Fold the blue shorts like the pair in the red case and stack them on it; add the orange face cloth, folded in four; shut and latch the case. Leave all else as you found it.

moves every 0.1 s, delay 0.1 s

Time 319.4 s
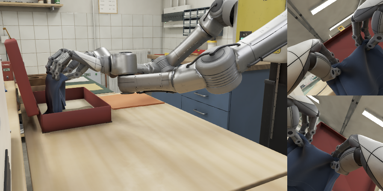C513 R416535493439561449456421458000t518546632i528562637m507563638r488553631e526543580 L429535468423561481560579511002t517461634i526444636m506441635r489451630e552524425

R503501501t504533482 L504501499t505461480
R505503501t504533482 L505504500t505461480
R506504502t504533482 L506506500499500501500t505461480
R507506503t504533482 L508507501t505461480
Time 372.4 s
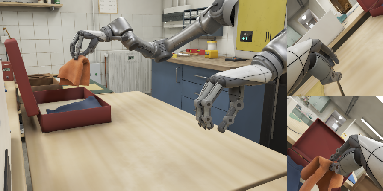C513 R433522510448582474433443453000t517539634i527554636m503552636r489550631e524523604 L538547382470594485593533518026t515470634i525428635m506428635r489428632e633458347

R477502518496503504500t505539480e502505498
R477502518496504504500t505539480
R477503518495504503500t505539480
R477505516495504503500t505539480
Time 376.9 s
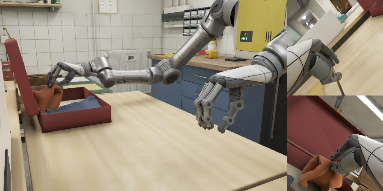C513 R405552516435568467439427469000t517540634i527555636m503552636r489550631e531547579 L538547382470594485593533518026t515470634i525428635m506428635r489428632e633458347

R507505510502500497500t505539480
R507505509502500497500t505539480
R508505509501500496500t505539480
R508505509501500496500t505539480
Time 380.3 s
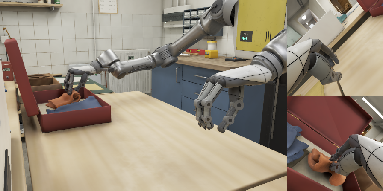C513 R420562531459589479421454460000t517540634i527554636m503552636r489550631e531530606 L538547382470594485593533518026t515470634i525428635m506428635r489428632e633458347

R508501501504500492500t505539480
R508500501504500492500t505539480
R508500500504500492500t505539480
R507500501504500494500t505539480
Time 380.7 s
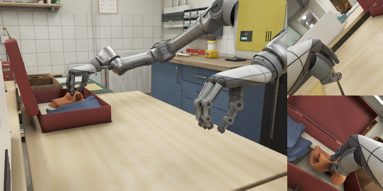C513 R423563532468593484417464458000t517540634i527554636m503552635r489550631e528524608 L538547382470594485593533518026t515470634i525428635m506428635r489428632e633458347

R505500501502500496500t505539480
R503500501501500498500t505539480
Rt505539480
Rt505539480
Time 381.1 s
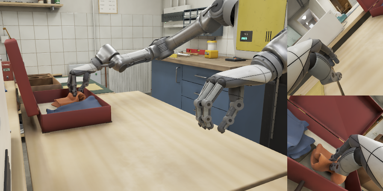C513 R425564532473595487415470457000t517540634i527554636m503552635r489550631e526520609 L538547382470594485593533518026t515470634i525428635m506428635r489428632e633458347

Rt505539480
Rt505538481
Rt503528488i495485493m503494496r500505500
Rt500507496i498502498m503506499r500513501
Rt499493500i497512500m502515500r500516501
Rt498489500i496516500m501517500r500510500
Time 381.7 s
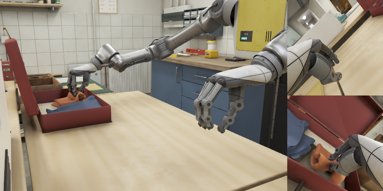C513 R425564532473596487415471457000t517541634i530555636m505555635r489556631e526520609 L538547382470594485593533518026t515470634i525428635m506428635r489428632e633458347

Rt498488501i498514499m501515500r500509500
Rt499494500i498508499m501507500r500506500
Rt500499500i499501500m500501500
Rt500501500m500498500
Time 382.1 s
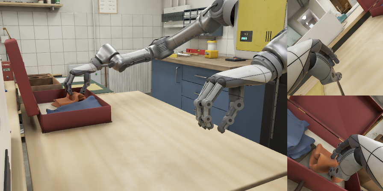C513 R425564532474596487415471457026t515530634i526571635m506572635r489568632e526520609 L538547382470594485593533518026t515470634i525428635m506428635r489428632e633458347

Rt501507499i500501500m500499500r500498500
Rt501513497i499497499m500498499
Rt501516496i499495498m500497499
Rt500510497m500498499
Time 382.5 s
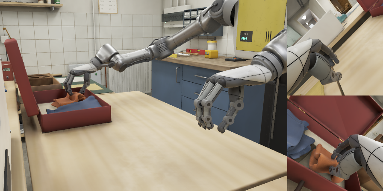C513 R425564532474596487415471457019t516536633i525571635m506571635r489569632e526520609 L538547382470594485593533518026t515470634i525428635m506428635r489428632e633458347

Rt499504499i500498500m500499500r500499500
Rt499498501i500500501
Rt498496502i500502501m500501501r500499500
Rt499496502r500498500
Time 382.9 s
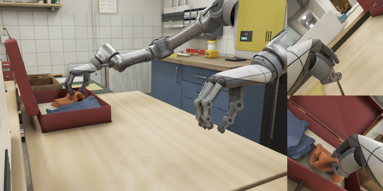C513 R425564532474596487415471457011t517542632i524568634m506569634r489568632e526520609 L538547382470594485593533518026t515470634i525428635m506428635r489428632e633458347

Rt499496501
Rt499497501r500498500
R501498500
R501495500t499496500i501502500m500501500r500502500
R502492500t498491501i501505501m500504501r500508500
R502488501t498489501i500506501m500506501r500511500
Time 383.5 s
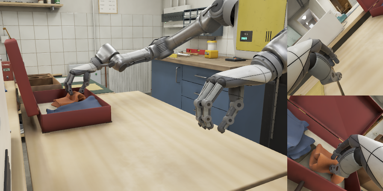C513 R425563532474596487415471457016t516537634i524570635m506570635r489566632e526520609 L538547382470594485593533518026t515470634i525428635m506428635r489428632e633458347

R503485502500500499500t498491500m500505500
R504482503500500498500
R504482504501500497500i500501500
R504483505501500497500
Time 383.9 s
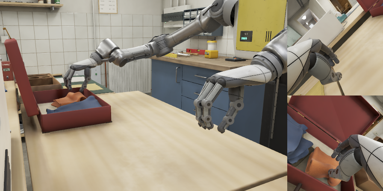C513 R426557533475596487414472457034t514526634i524576636m506576635r489577632e525516611 L538547382470594485593533518026t515470634i525428635m506428635r489428632e633458347

R503483507501500497500
R501484509502500497500
R499486511502500496500
R497487513502500495500
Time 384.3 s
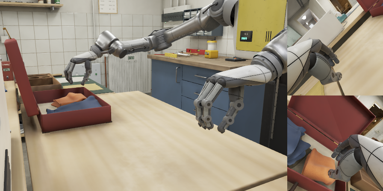C513 R427551536479597489413477456035t514525634i525576636m506576635r489577632e524509614 L538547382470594485593533518026t515470634i525428635m506428635r489428632e633458347

R496488514503500495500
R495489515503500495500
R495489514502499495500
R495488514502500495500
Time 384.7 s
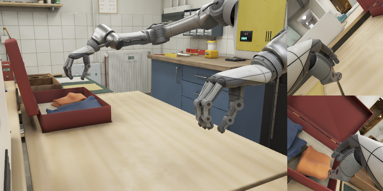C513 R425546542486599493412485456035t514525634i525576636m506576635r489577632e521501615 L538547382470594485593533518026t515470634i525428635m506428635r489428632e633458347

R495489515503500495500
R495489515503500495500
R495489514503500496500
R496490513502500496500
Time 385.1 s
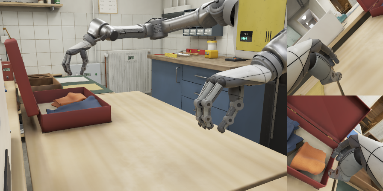C513 R422542548494600496411493455035t514525634i525576636m506576635r489577632e519494615 L538547382470594485593533518026t515470634i525428635m506428635r489428632e633458347

R497491511502500496500
R498493509
R498494505501500498500
R500497503
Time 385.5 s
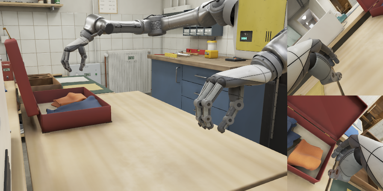C513 R421539553499600499411499455035t514525634i525576636m506576635r489577632e518490614 L538547382470594485593533518026t515470634i525428635m506428635r489428632e633458347

hold
hold
R501498500
R501499499t500498500i500502500m500502500r500502500
R499501496t499496500i500504500m500505500r500504500
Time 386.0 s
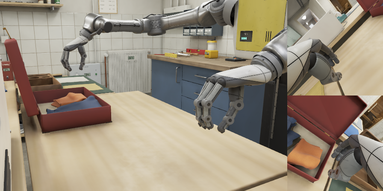C513 R420538554501600500411500455035t514525634i525576636m506576635r489577632e517490614 L538547382470594485593533518026t515470634i525428635m506428635r489428632e633458347

R498503491i500504500
R496505486500499501500
R495507482
R495509480500498500500
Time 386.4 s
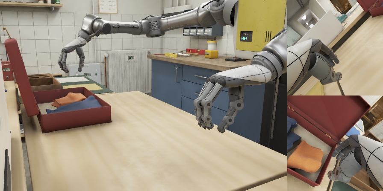C513 R419540549500600500411500454043t514521634i525581636m506581635r489581632e515492611 L538547382470594485593533518026t515470634i525428635m506428635r489428632e633458347

R494509478
R493509478500498501500
R494510477
R494509477500498501500
